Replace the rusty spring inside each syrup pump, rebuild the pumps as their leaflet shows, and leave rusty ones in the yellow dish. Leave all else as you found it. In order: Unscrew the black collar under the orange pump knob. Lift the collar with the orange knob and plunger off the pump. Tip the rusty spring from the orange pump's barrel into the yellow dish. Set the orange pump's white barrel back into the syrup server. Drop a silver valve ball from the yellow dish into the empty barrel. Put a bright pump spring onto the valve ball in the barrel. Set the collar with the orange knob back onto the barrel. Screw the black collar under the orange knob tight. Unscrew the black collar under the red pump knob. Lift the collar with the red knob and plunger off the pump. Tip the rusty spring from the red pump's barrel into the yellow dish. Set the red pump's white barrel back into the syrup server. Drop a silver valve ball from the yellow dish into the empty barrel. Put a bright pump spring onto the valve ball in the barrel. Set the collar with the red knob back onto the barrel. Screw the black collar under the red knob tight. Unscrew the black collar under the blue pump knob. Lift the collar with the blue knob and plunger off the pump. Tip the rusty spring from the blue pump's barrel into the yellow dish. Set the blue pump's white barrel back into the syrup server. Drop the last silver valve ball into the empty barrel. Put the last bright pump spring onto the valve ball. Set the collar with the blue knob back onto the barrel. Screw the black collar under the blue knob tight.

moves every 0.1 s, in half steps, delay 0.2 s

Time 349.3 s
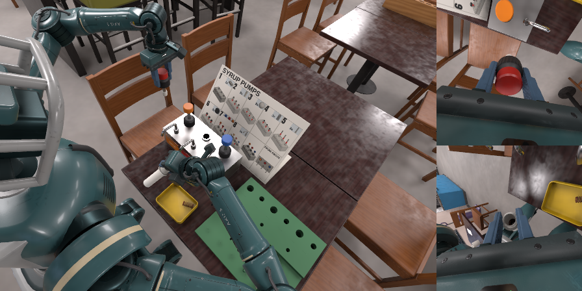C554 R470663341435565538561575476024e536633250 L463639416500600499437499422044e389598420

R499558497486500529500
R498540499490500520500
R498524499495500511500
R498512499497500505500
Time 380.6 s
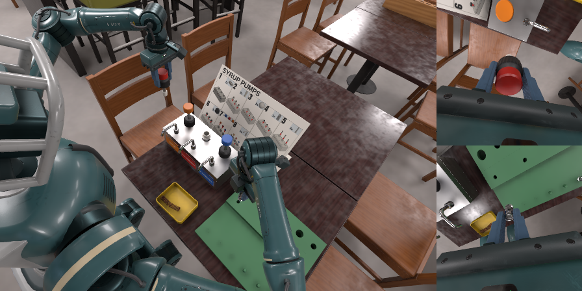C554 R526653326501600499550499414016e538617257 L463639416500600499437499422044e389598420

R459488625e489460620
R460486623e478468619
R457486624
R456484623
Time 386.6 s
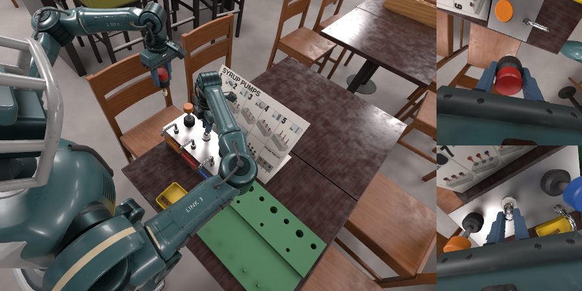C554 R502670390501600500550499414016e520619317 L463639416500600499437499422044e389598420

hold
hold
hold
R500502500
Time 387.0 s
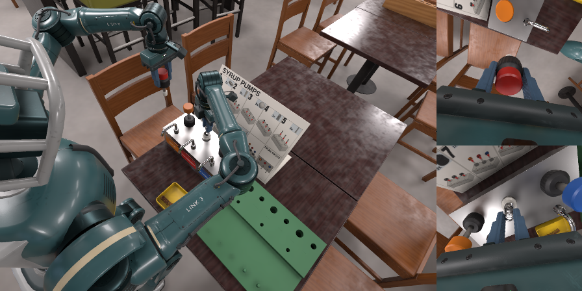C554 R503669390501600500550499414016e520618317 L463638416500600499437499422044e389598420

R499504502
R499506502
R500506500
R498506499
hold
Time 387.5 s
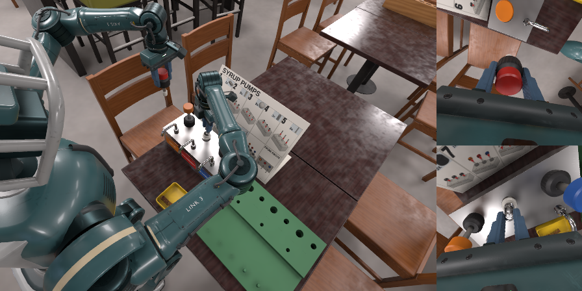C554 R503670391501600500550500414016e520619317 L463638416500600499437499422044e389598420

R496506498
R495506497
R495508497
R498510499
R500512500
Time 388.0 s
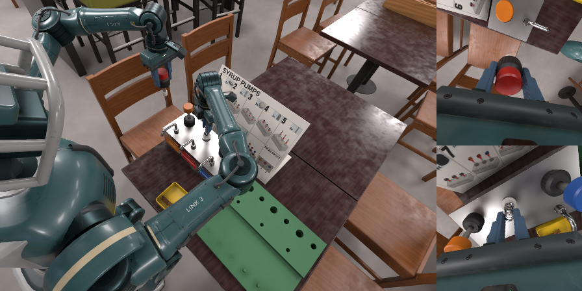C554 R502670390502600500550500413016e520619317 L463639416500600499437499422044e389598420

R502516501
hold
hold
hold
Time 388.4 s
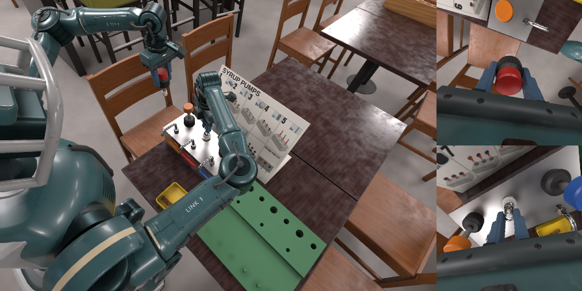C554 R502670390501600500550500414016e520619317 L463638415500600499437499422044e389598420

R502510501
R502504501
R502500501
R502496501
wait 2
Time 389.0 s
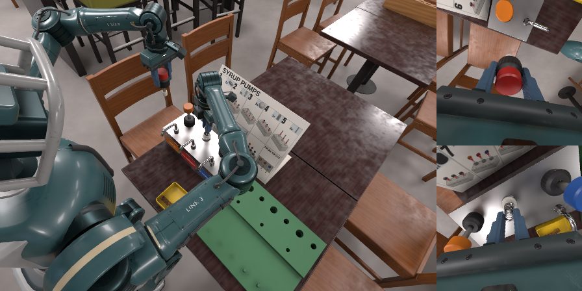C554 R502670390501600500550499414016e520619317 L463639416500600499437499422044e389598420

hold
R500502500
R502506501
R502508501
R500506500
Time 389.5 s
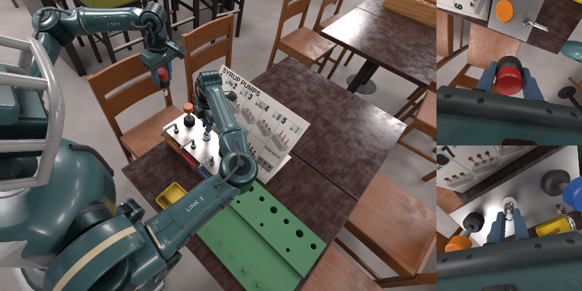C554 R502670390501600500550499414016e520619317 L463638416500600499437499422044e389598420

R498506499
hold
R496508498
R495508497
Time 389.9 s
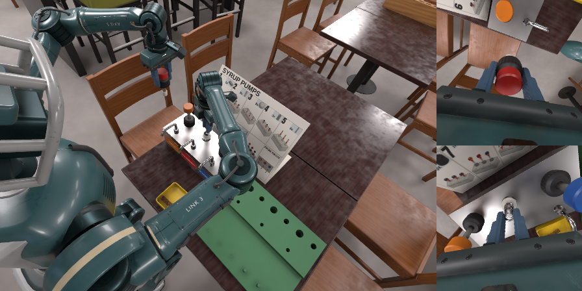C554 R503670390501600500550500414016e520619317 L463638416500600499437499422044e389598420

R496510498
R498512499
R500514500
R502516501
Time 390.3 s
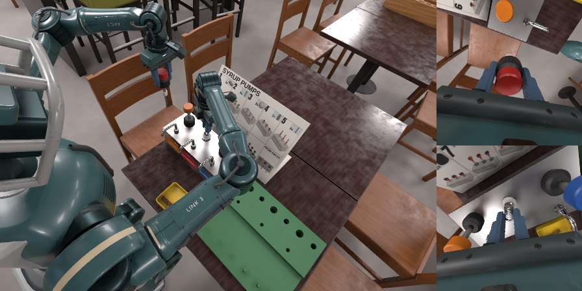C554 R502670390501600500550500414016e520619317 L463638415500600499437499422044e389598420

R502518501
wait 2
R502510501
R502504501
R502498501
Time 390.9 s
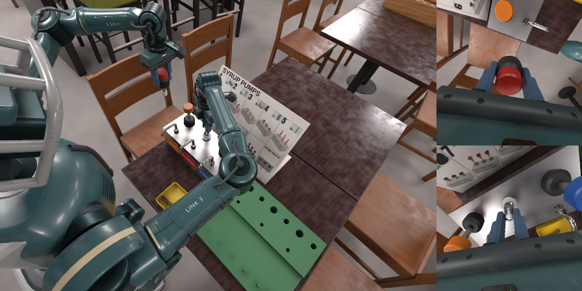C554 R502670390501600500550500414016e520619317 L463638415500600499437499422044e389598420

R502494501
R502494501
hold
hold
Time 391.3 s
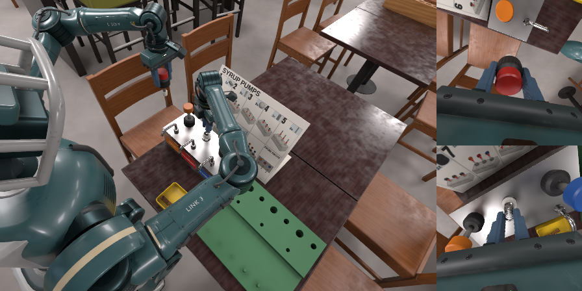C554 R503669390501600500550500414016e520618317 L463639416500600499437499422044e389598420

R498504499
R496508498
R496508498
R498506499
R496508498
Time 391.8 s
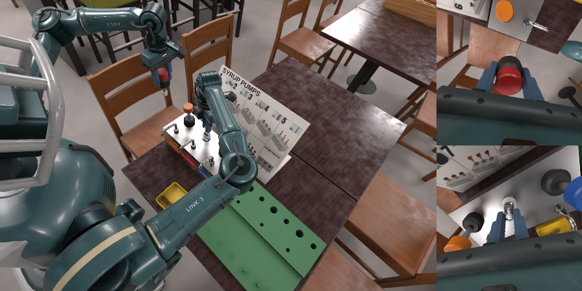C554 R502670390501600500550500414016e520619317 L463638416500600499437499422044e389598420

R495508497
R493508496498500504500
R495510497497500505500
R498510499495500511500
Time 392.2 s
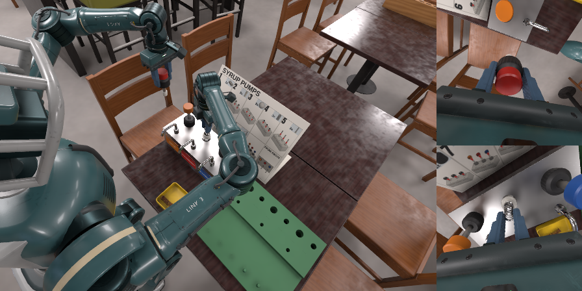C554 R501670390501600500550500413016e520619317 L463638416500600499437499422044e389598420

R502512501493500514500
R504516502490500515500
R504518502492500512500
R502518501495500509500
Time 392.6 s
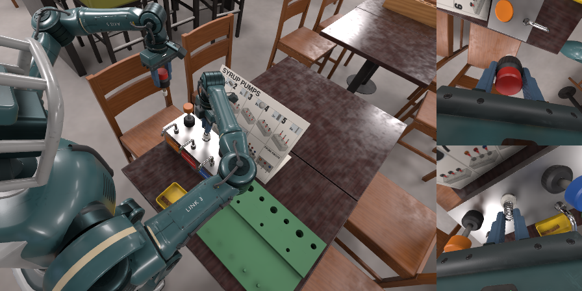C554 R502670390493600496550500413016e519620318 L463638415500600499437499422044e389598420

hold
hold
R500512500498500499500
R499504502
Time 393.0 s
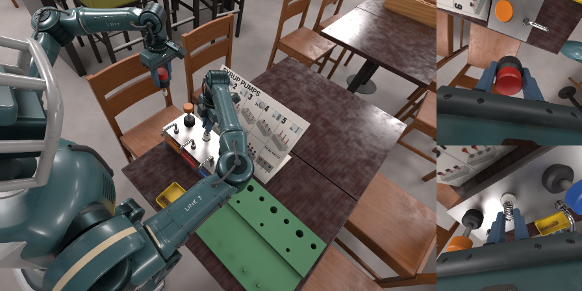C554 R502670390489599494550500413016e518620319 L463638415500600499437499422044e389598420

R499500502
R499496502
R498494499
R497496496
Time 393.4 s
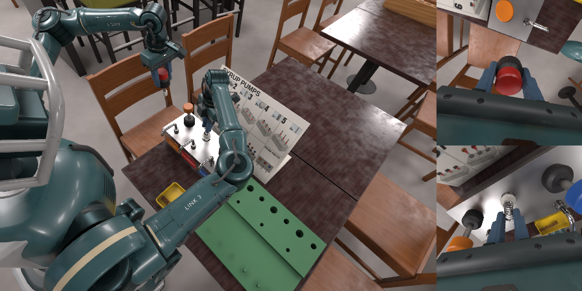C554 R502670390490599493550499413016e518620319 L463639416500600499437499422044e389598420

R497498496
hold
hold
hold
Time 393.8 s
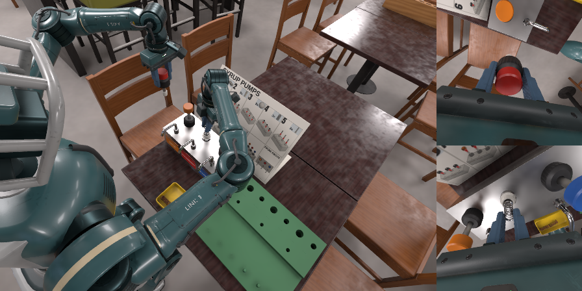C554 R501669390490599493550499413016e518620319 L463638416500600499437499422044e389598420

R500504500
R500506500
R500506500
R500506500
R500506500498500504500
R502506501495500509500
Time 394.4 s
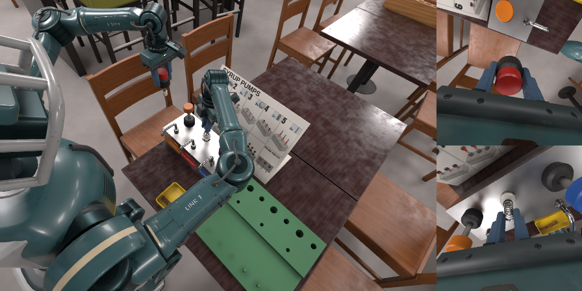C554 R501670390490599493550499413016e518620319 L463639416500600499437499422044e389598420

R504506502494500512500
R504508502495500511500
R502506501496500507500
hold
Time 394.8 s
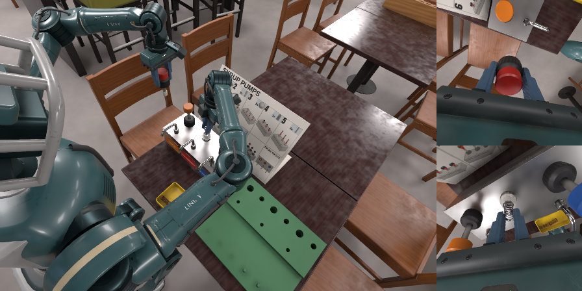C554 R502672390483598490550500413016e517622320 L463639416500600499437499422044e389598420

hold
hold
R502504501
R502510501
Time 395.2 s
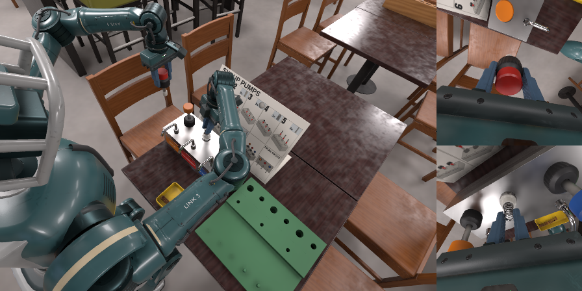C554 R502672390481598489550500413016e516622321 L463639416500600499437499422044e389598420

R500512500
R500510500500500500515
R502506501500500500510
hold
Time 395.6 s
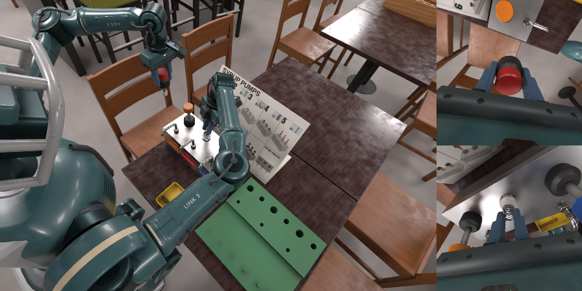C554 R502674390481598489550500413026e516623321 L463639416500600499437499422044e389598420

R500500500
R500498500500500500518
R500486500
R500468500 L503500499
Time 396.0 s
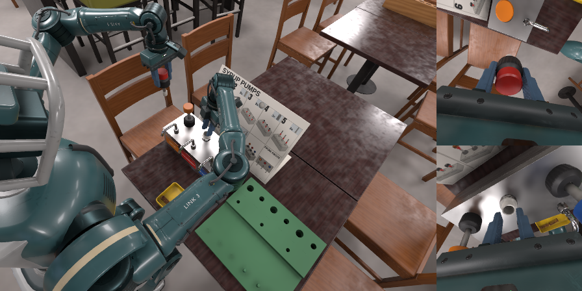C554 R502674390481598489550500413029e516623321 L463639416500600499437499422044e389598420

R501440498501500498500 L510498494
R506420492502500496500 L523498485
R519422476505498491500 L550498467
R533438456508498484500 L574498452
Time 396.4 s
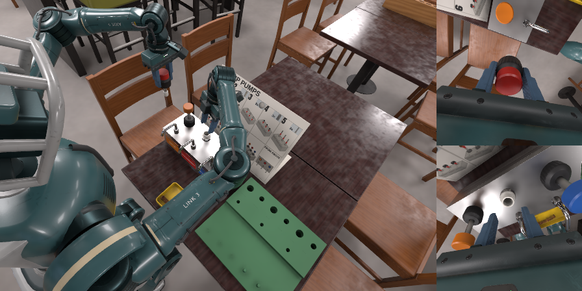C554 R503663390482598489550500413044e517617320 L465638414500600499437499422044e391598419

R552464432515498474500 L590498442
R567486413521496468500 L595498441
R574502403522496466500 L599504438
R576504404521496463500 L596512439
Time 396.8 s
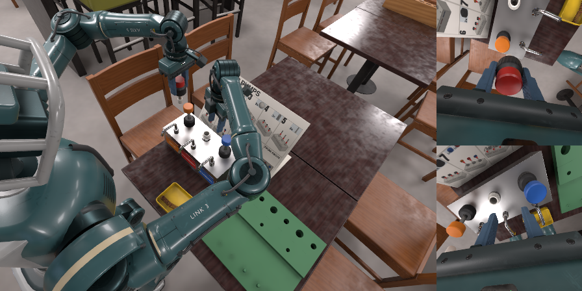C554 R515654374503600502552500415044e529612303 L486638402499600499437499422044e409596413

R575502406522496462500 L581534447
R572498406523496464500 L561554459
R572498406523496464500 L538570474
R575500406523496464500 L520570488
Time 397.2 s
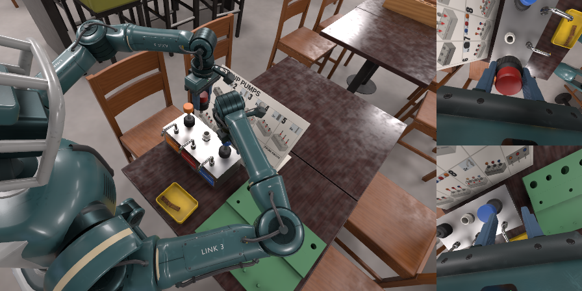C554 R531654354530593520554501416044e538613275 L501647391499600499437499422044e426599404

R573500409523496464500 L506554496
R567498413522498466500 L500534500
R556498425517498471500 L497516501
R544498439514498478500
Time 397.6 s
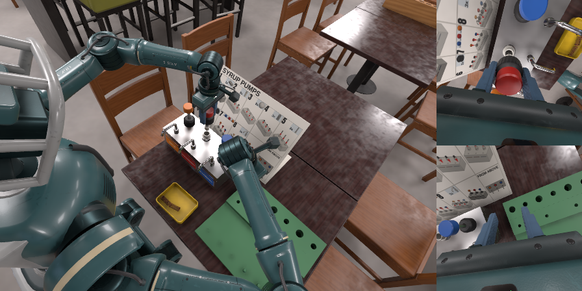C554 R545654337549580534556500417044e536617245 L503656390500600499437499422044e429604404

R532498460510498485500
R520500474506500492500
R508500488502500496500
hold
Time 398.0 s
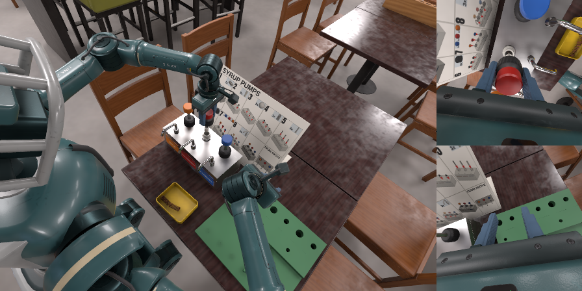C554 R552653327558571541558500418044e530620230 L503657390500600499437499422044e428605404

hold
L500508500
L502518501
L500524500
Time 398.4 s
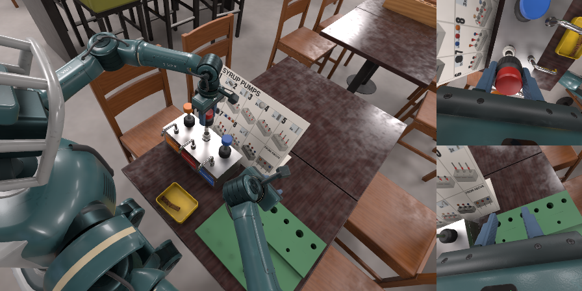C554 R552653327558570541558500418044e529620229 L503658390500600499437499422044e428605404

L501522498
L498524499
L498526499
L500524500
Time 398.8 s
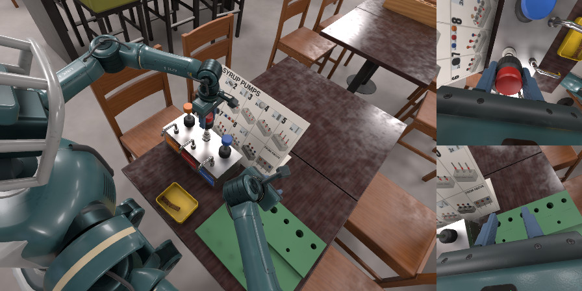C554 R552653327558570541558500418044e529620229 L503663390500600499437499422044e429607405

L500518500
L500510500
L500504500
hold
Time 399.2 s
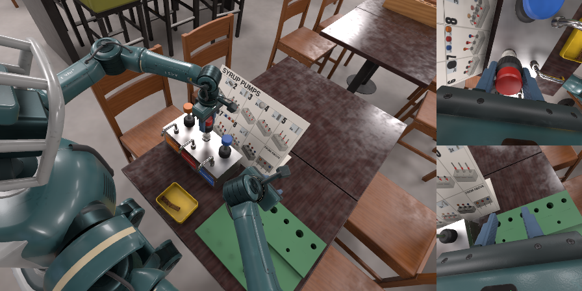C554 R552653327558570541558500418044e529620229 L503667390500600499437499422044e429609405

hold
L500510500
L499524502
L501538503
L502544501
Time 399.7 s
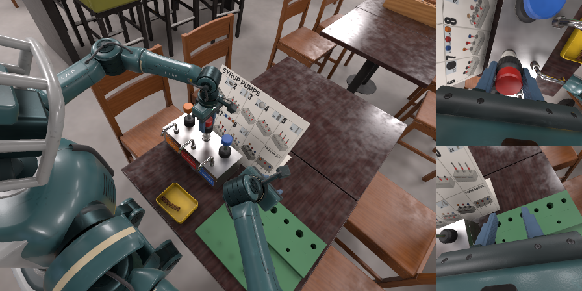C554 R552653327558570541558500418044e529620229 L503668390500600499437499422044e429610405

L503540499
L500530500
L500524500
L500518500
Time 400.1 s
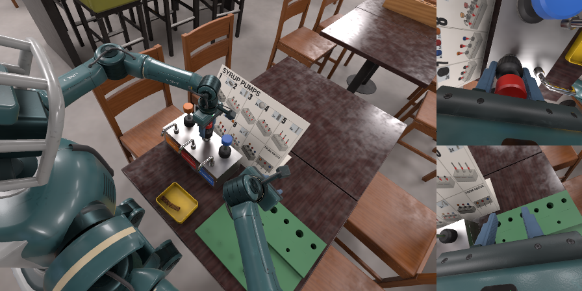C554 R552653327558570541558500418044e529620229 L503677390500600499437499422044e429615405

L500516500
hold
hold
L501510498502520501500
L501506498502538501500
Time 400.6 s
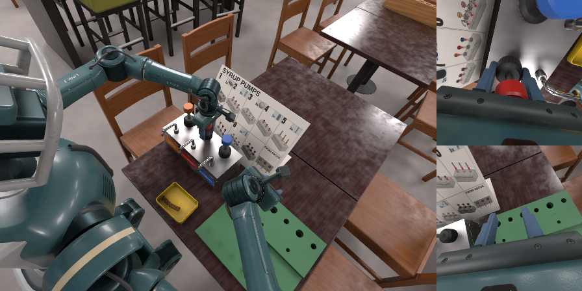C554 R552653327558570541558500418044e529620229 L503678390500600499437499422044e430615405

L503506499500548500500
L502504501498548499500
L498504504500548500500
L498504504500548500500
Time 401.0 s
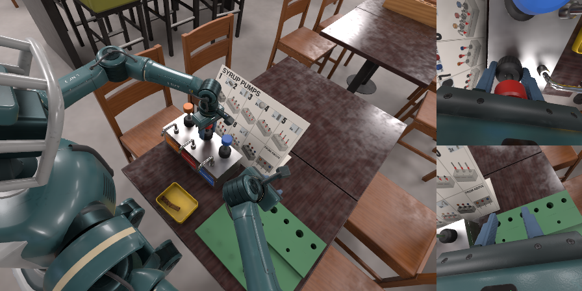C554 R552653327558570541558500418044e529620229 L503678390499600500419499441044e430615405

L497504501500548500500
L496504500500548500500
L496504498500548500500
L498504499500548500500
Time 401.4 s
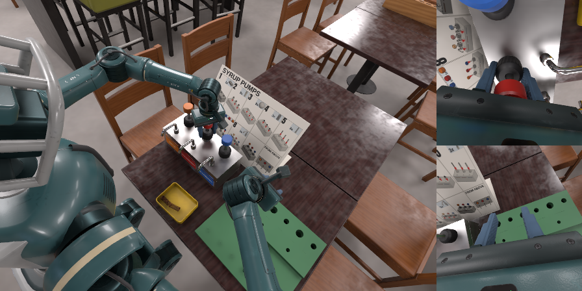C554 R552653327558570541558500418044e529620229 L503678390500600500403499477044e429616405

L501500498500548500500
L503500499500548500500
L502504501500546500500
L501508503500544500500
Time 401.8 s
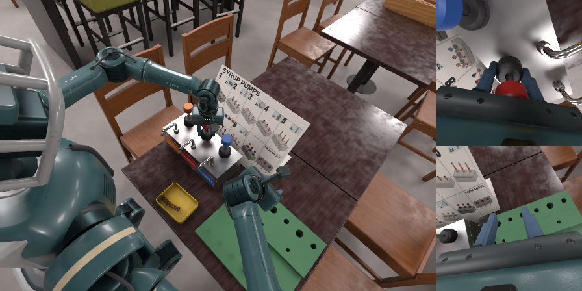C554 R552653327558570541558500418044e529620229 L503679390499600500400499508044e429617405

L503508504500528496500
hold
hold
hold
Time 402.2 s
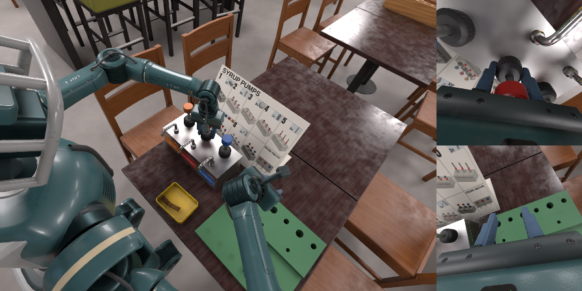C554 R552653327558570541558500418044e529620229 L503679390499600500405499533044e429617405

L503504504501540498500
L503504504501582498500
L504504502501604498500
L504504502501610498500
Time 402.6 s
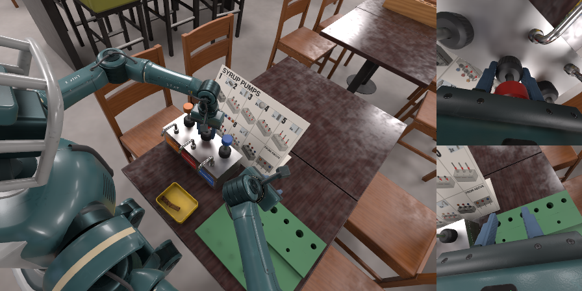C554 R552653327558570541558500418044e529620229 L503679389499600500419499558044e429618405

L504504502501612498500
L504504502500612500500
L504504502498612499500
L504504502498612499500
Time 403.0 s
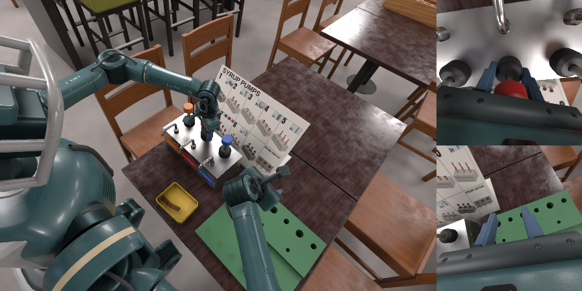C554 R552653327558570541558500418044e529620229 L502679389499600501476499597044e430618405

L504504502498612499500e497498501
L504504500498612499500
L504504500498614499500
L503504499498614499500
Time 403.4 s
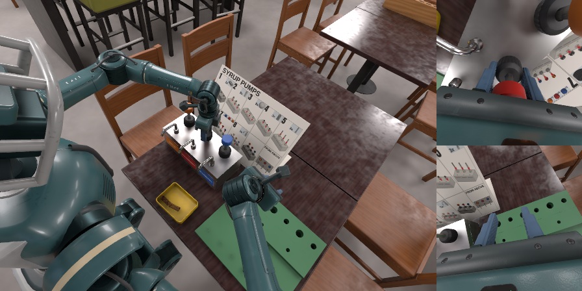C554 R552653327558570541558500418044e529619229 L502680389500600501555499583044e429618406

L503504499500612500500
L503504499500612500500
L503504499499612502500
L503504499499612502500
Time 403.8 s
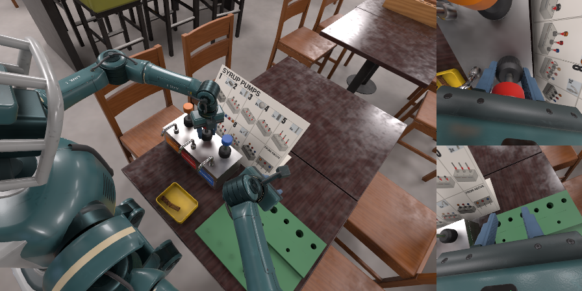C554 R552653327558570541558500418044e529619229 L502680390501600500600499505044e429619406

L503504499499612502500
L503504499500612500500
L502504501500612500500
L502504501500608500500
